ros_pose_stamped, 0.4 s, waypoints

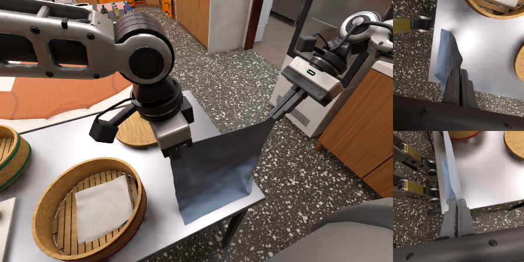R 333 -338 1017, -1 64 -77, 100 2 0, 2. L 329 -81 1019, 1 -9 -100, 100 2 0, 2. Base. Head -24 48. Camera 112 -32 1322, 61 -27 -74, -41 -91 0
right_pose: {position: {x: 0.3333, y: -0.3379, z: 1.0173}, orientation: {x: -0.657, y: -0.672, z: -0.241, w: 0.243}}
right_gripper: {position: 0.0017}
left_pose: {position: {x: 0.3286, y: -0.0807, z: 1.0186}, orientation: {x: 0.698, y: 0.714, z: -0.030, w: 0.033}}
left_gripper: {position: 0.0018}
base: {forward: 0.0000, left: 0.0000, turn_left: 0.000}
head: {pan: -0.419, tilt: 0.839}

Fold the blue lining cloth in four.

right_pose: {position: {x: 0.3014, y: -0.3271, z: 1.0527}, orientation: {x: -0.656, y: -0.672, z: -0.241, w: 0.245}}
right_gripper: {position: 0.0000}
left_pose: {position: {x: 0.2975, y: -0.0699, z: 1.0542}, orientation: {x: 0.698, y: 0.715, z: -0.030, w: 0.032}}
left_gripper: {position: 0.0000}
base: {forward: -0.0003, left: 0.0000, turn_left: 0.000}
